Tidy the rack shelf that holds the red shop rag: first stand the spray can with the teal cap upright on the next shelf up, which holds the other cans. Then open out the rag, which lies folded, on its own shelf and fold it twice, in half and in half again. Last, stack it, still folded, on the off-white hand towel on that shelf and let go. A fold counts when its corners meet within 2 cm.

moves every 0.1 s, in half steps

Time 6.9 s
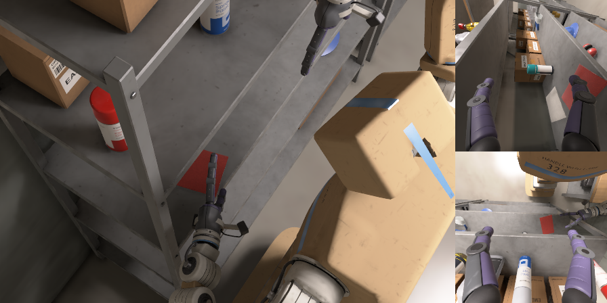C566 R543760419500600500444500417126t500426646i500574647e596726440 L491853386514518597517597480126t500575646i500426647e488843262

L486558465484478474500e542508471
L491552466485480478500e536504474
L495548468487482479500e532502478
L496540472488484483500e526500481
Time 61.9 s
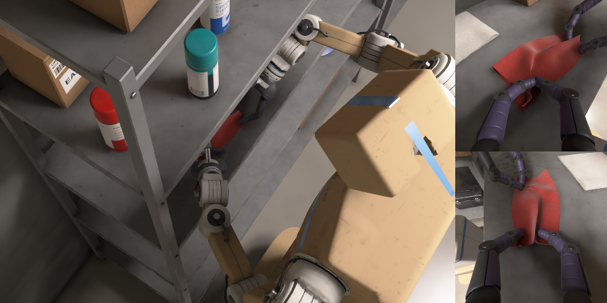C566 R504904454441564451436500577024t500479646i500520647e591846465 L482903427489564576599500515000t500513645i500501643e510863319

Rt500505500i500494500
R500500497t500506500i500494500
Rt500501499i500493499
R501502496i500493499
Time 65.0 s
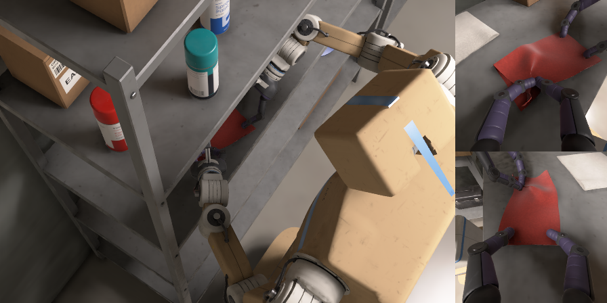C566 R503904454441564451436500577057t500462646i500536646e591846465 L482903427489564576599500515000t500513645i500501643e510863319

Rt500499500i500499500
Rt500507499i500489499
Rt500512499i500482498
Rt500512498i500483497
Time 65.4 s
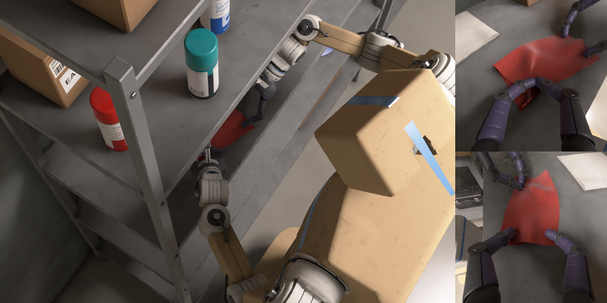C566 R503904454441564451436500577045t500467645i500529645e591846465 L482903427489564576599500515000t500513645i500501643e510863319

Rt500510499i500488498
Ri500495500
Rt500502501i500500502
R504484496t500501501 L500492497
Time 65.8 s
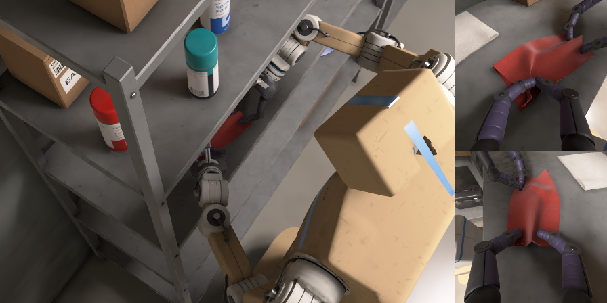C566 R503904454441564451436500577025t500476644i500518644e591846465 L482903427489564576599500515000t500513645i500501643e510863319

R507466493t500500501 L500480497
R507464481499508499500t500504500i500495499 L496466502504496501500
R508474469496522496500t500508498i500489496 L490454507507490501500t500491496
R508486469493524496500t500509501i500492501 L490462507507490501500t500497501i500498504
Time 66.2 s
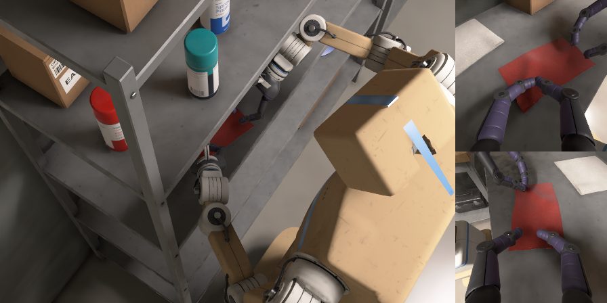C566 R504898451438565455443502582019t500480645i500515644e598849463 L480897428486562577598500518000t500513645i500501643e511863319

R504492482t500509501i500500502 L494480503
Rt500503502i500501503
Rt500503500i500499501 Lt500494500i500497501
Rt500502499i500494499 Lt500493499i500498500
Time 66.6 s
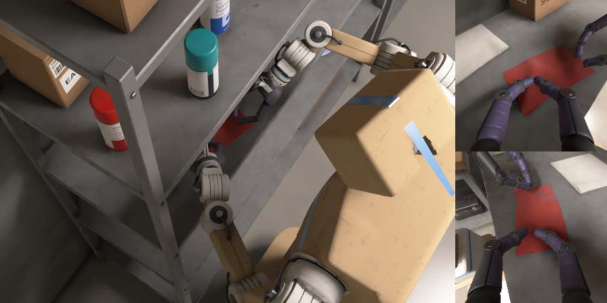C566 R505898449436564457447504585009t500487646i500513646e600851462 L479895429484561578598500520000t500512647i500497647e511863320

Rt500502500i500498500 Lt500495499i500499499
Rt500502500i500497499 Lt500496498i500504498
Rt500506498i500492497 Lt500497498i500506498
Rt500500501i500501501 Li500506498
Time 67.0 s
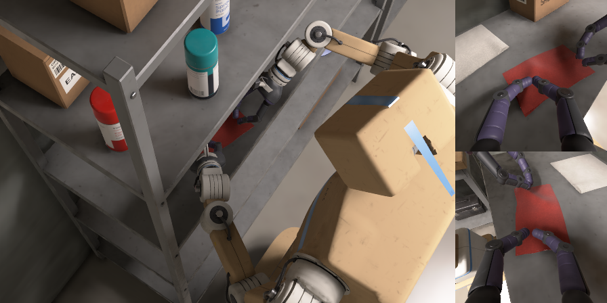C566 R505898449436564457447504585001t500490645i500508645e600851462 L480895429484561578598500520000t500509647i500496647e511863320

R504494487497510497500t500498501 L501502496496504499500t500501499i500500499
R511490474493524496500 L504510493490512499500t500512500i500485501
R513486466491530495500 L507514490486516498500t500521500i500472501
R515486464491532495500 L507514490484516496500t500523499i500472500
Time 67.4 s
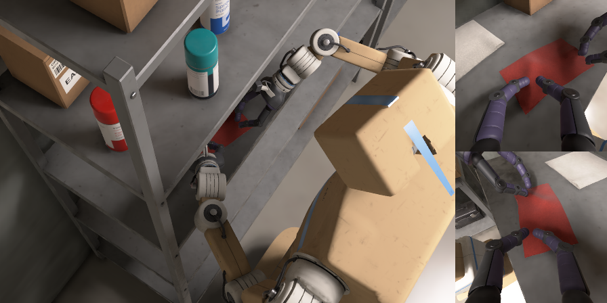C566 R506896445433564463459509591005t500489646i500510647e605854457 L480898428490566575599500513019t500520647i500485647e509862321

R515488464490534496500 L504508493489512497500t500515499
R513488466490532496500
R513488466489532495500 Li500496500
R513488466490532493500
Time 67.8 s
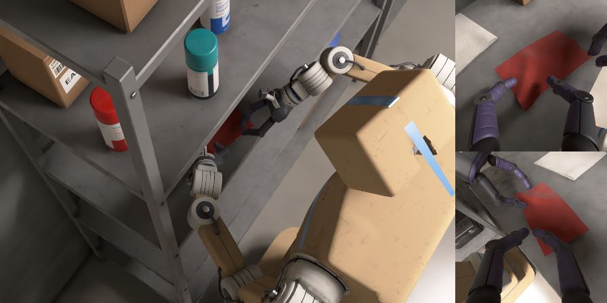C566 R509894439428565476483518597005t500488646i500511647e613859448 L481899428494569572600500508052t500535646i500466647e507860323

R511490474493524496500
hold
hold
hold
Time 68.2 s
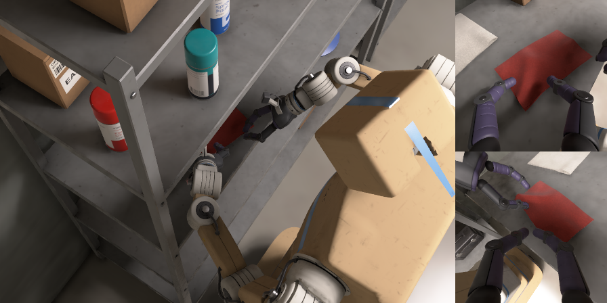C566 R510893436427565481494521598005t500488646i500511647e615861444 L481899428494569572600500508053t500535646i500466647e507860324

hold
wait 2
R503498497
hold
hold
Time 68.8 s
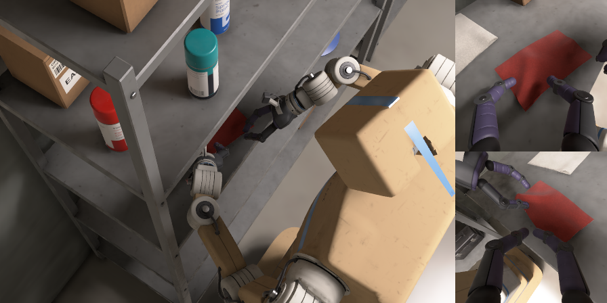C566 R511893436427565481494521598005t500488646i500511647e615861444 L481899428494569572600500508053t500535646i500466647e507860324

L499506507
L496514516
L497518511
L499516501
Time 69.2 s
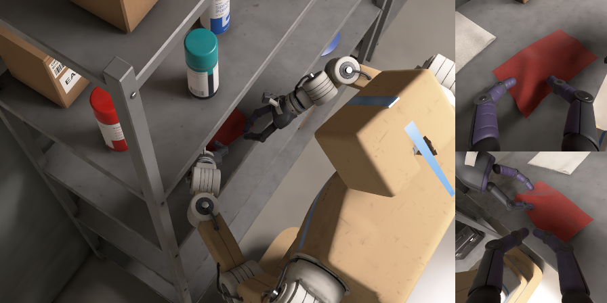C566 R511893436427565481494521598005t500488646i500511647e615861444 L480902430494570572600500508053t500535646i500466647e506859326

L500508497
L501502496
hold
R500498497
hold
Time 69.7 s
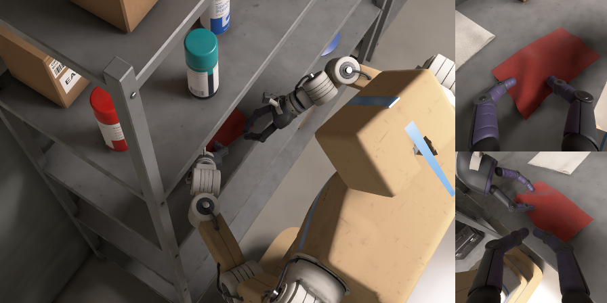C566 R511894436427565481494521598005t500488646i500511647e615861444 L480903430494569572600500508053t500535646i500466647e506859326

L501502496i500499500
L501504496
hold
Lt500500501
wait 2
Lt500495500i500504500
Li500505500
L501504496499500501500t500494499
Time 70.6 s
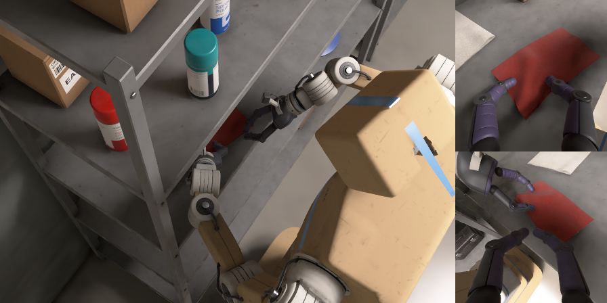C566 R511893436427565481494521598005t500488646i500511647e615861444 L480903430494569572600500508049t500533646i500467646e506859326

Lt500494499i500505500
Li500505500
Lt500495500i500505500
Lt500496500i500505500
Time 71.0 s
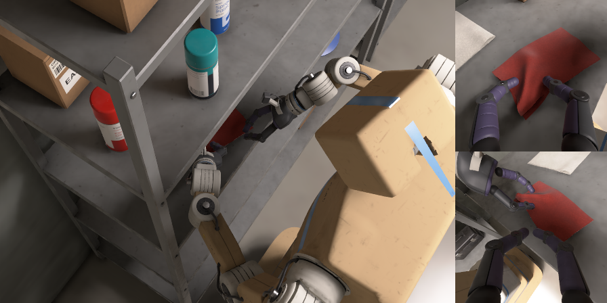C566 R511893436427565481494521598005t500488646i500511647e615861444 L480903431494569572600501508040t500528646i500471646e506859326

Lt500496500i500505500
Lt500496500i500505500
Lt500496500i500505500
Lt500496500i500499500
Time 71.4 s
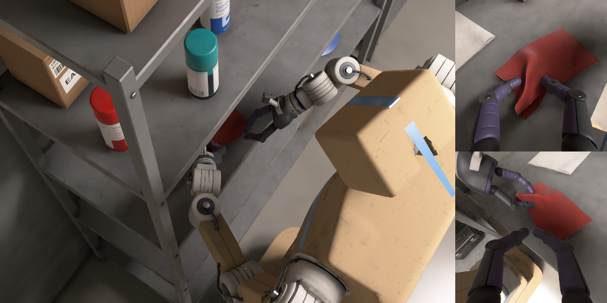C566 R511893436427565481494521598005t500488646i500511647e615861444 L480903431494569572600501508031t500524646i500476647e506859326

Lt500496500
Lt500496500
Lt500495500
Lt500498499i500504499
Lt500494498i500511498
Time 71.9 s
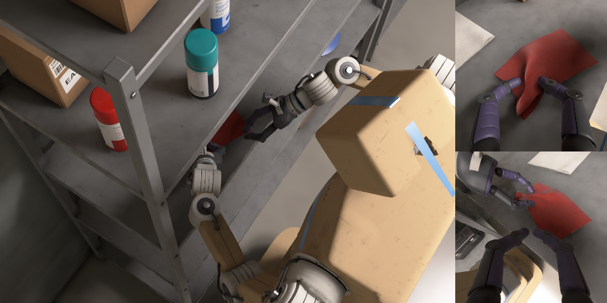C566 R511893436427565481494521598005t500488646i500511647e615861444 L480903431494569572600500508029t500520646i500474646e506859326

Lt500491496i500517495
Lt500491497i500515496
L501502496t500492498i500512497
Lt500494499
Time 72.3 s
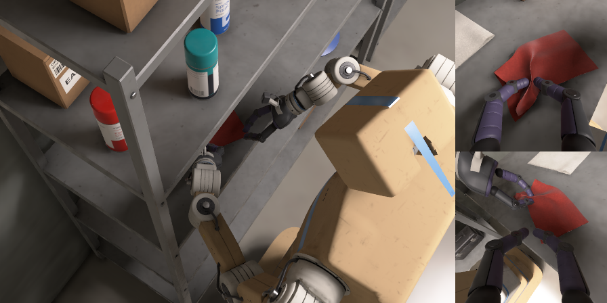C566 R511893436427565481494521598005t500488646i500511647e615861444 L480904430494569572600500508004t500511642i500490642e506859326

Li500506499
Lt500495499
Lt500494499i500506498
Li500507498
Lt500494498
L500498497t500494498i500508497
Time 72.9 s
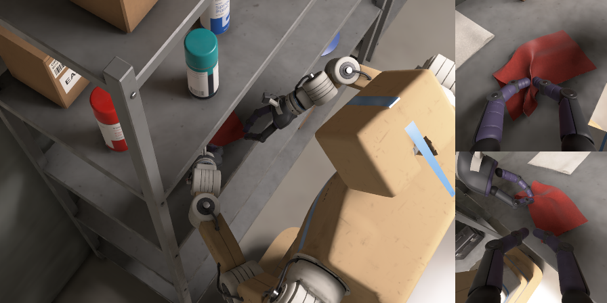C566 R511893436427565481494521598005t500488646i500511647e615861444 L480904430494569572600500508001t500509644i500491643e506859326

Lt500493498
L500494497i500508497
L501488496
L501482496t500493497i500509497
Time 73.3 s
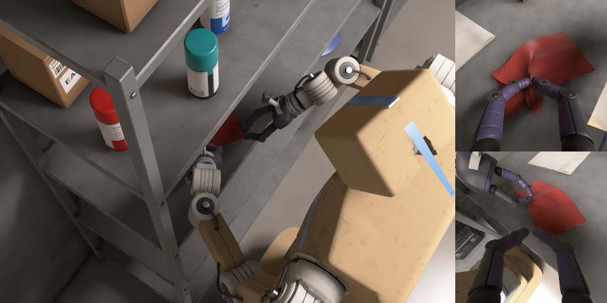C566 R511893436427565481494521598005t500488646i500511647e615861444 L480903430494569572600501508000t500508644i500491644e507859326

L500476497504496498500
L497470500508490500500
L496466502510488501500t500492497i500510496
L497470500510490501500
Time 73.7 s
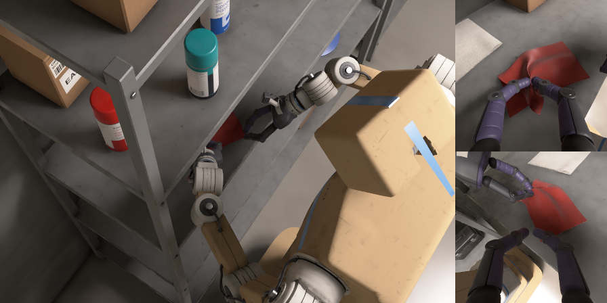C566 R511893436427565481494521598005t500488646i500511647e615861444 L479897431490566574599500514000t500508644i500491644e508860324

L499482499506494500500
hold
Li500511496
hold
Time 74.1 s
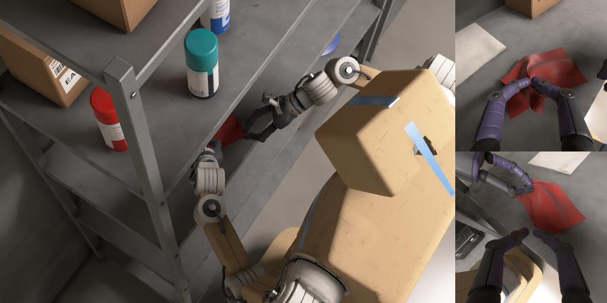C566 R511894436427565481494521598005t500488646i500511647e615861444 L479895431488564575599499516000t500508645i500491644e509861324

Le491498497
Lt500491496e479496494
Le470492494
L494490503503496503500
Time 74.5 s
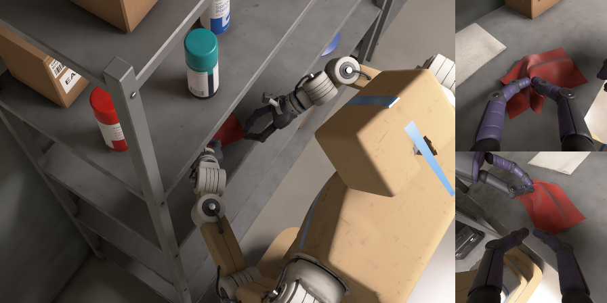C566 R511893436427565481494521598005t500488646i500511647e615861444 L479895431488564575599500516000t500508645i500491644e506860323

L486480512507488504500e490496505
L484474520511484503500
L479474522511484503500
L478480523510484504500
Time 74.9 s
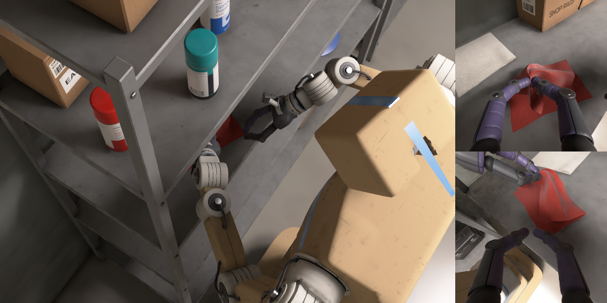C566 R511893436427565481494521598005t500488646i500511647e615861444 L474890436478558578596500527000t500508645i500491644e505859324

L478488526509486503500
L474490528509486503500
L475490529507484504500e494484530
L482494519507488504500e491486521
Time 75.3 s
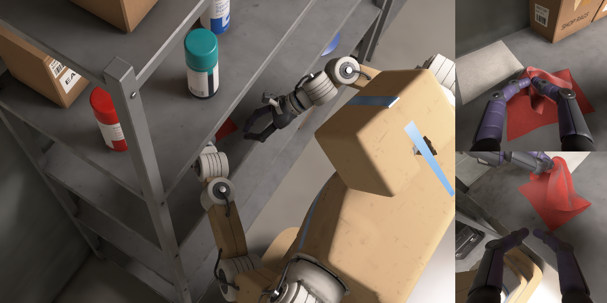C566 R511894436427565481494521598005t500488646i500511647e615861444 L470889442469554578593500536000t500508645i500491644e505857330

hold
L500496497
hold
hold
hold
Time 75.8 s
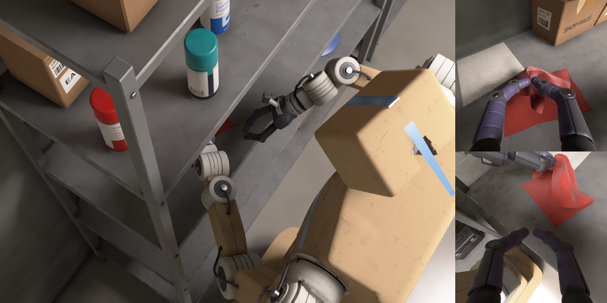C566 R511893436427565481494521598005t500488646i500511647e615861444 L468889443467552578592500539000t500508645i500491644e504856331

R468506525500504500500
R436516553500508500500
R425520561503510500500
R432522557503510500500
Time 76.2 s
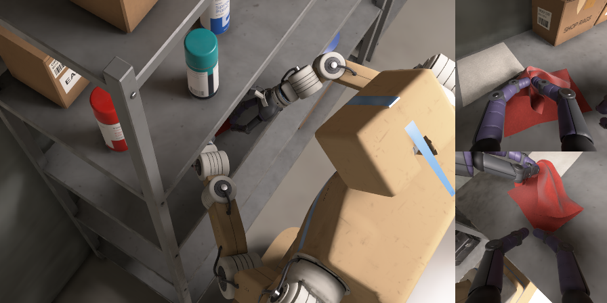C566 R500897445426565485498521598005t500488646i500511647e605861446 L468889443467553578592500539000t500508645i500491644e504856331

R457528534 L501496496
R483532512
R500520500
hold
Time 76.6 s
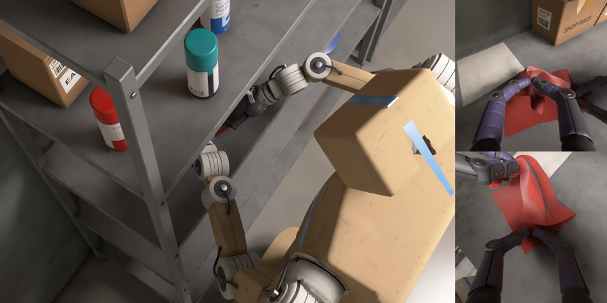C566 R494903450426566486500521598005t500488646i500511647e600860446 L468889443467552578592500539000t500508645i500491644e504856331

hold
R500498497
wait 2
R500498497
R500500497
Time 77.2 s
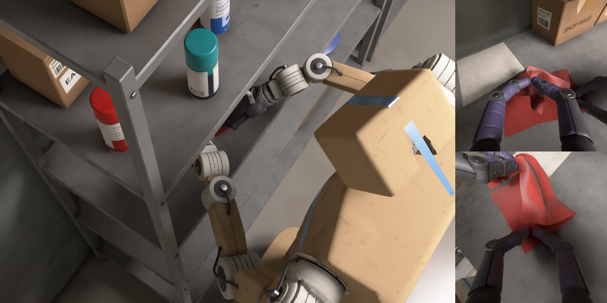C566 R494903450426565487501520598005t500488646i500511647e600861446 L468889443467552578592500539000t500508645i500491644e504856331

R500502497
Ri500501500
R501502496
hold
Ri500503501
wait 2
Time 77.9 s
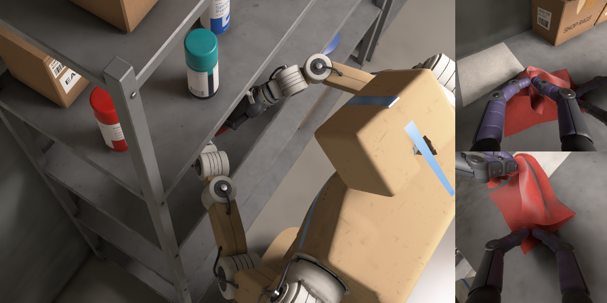C566 R494904450425565487501520598004t500488646i500510646e600861446 L468889443467552578592500539000t500508645i500491644e504856331

R520502491499494499500
R535502486499488499500i500504502
R543502486499486499500
R544502489499484499500
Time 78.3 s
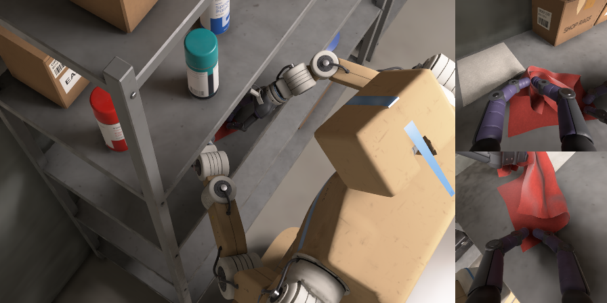C566 R501904448427565481493521598005t500488646i500510646e605860447 L468889443467552579592500538000t500508645i500491644e504856331

R542502490499484499500
R542502490499484499500i500504502 L500498497
R542502490500484497500 L506504494
R542502490500486497500 L510510493
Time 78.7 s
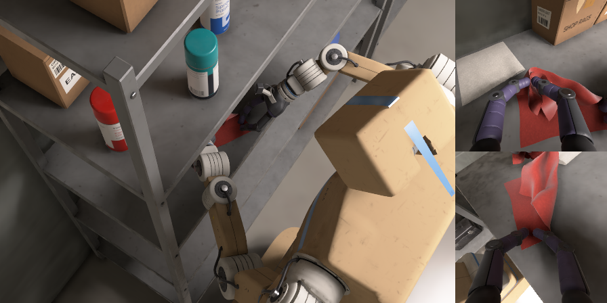C566 R509903447429565473482520596006t500488646i500511647e610858450 L469890443467552579592500538000t500508645i500491644e505856330

R544502489499486499500 L512512490
R544502489499484499500 L514514488
R542502490499484499500 L514516488
R542502490500484497500 L514516491
